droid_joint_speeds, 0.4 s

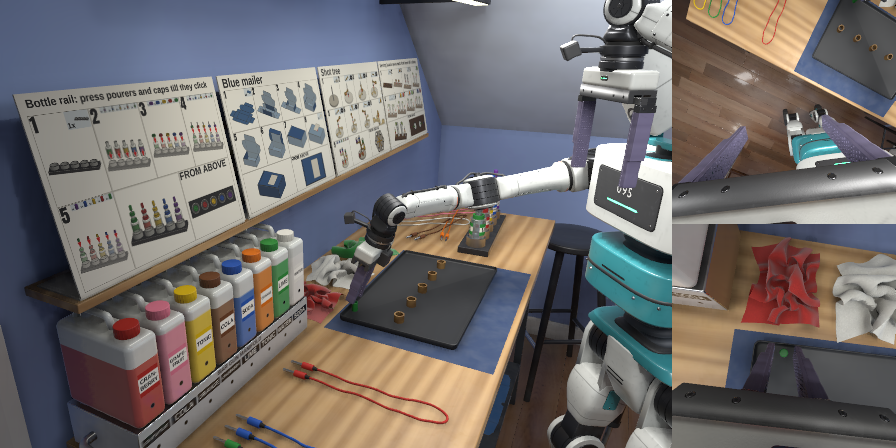R joints 78 8 -69 40 50 -84 65, 696 -191 932, 28 -20 -94, -58 -81 0, 32. L joints 148 34 -98 88 -41 115 -118, 331 173 1337, 0 0 -100, 0 -100 0, 128. Torso joints 405. Base. Camera 886 967 1548, -11 -93 -34, -99 12 0

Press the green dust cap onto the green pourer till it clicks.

[-0.09, -0.02, -0.01, -0.04, -0.04, 0.10, 0.01, 0.75, 0.00, 0.00, 0.00, 0.00, 0.00, 0.00, 0.00, 0.00, 0.000, 0.000, 0.000, 0.000]
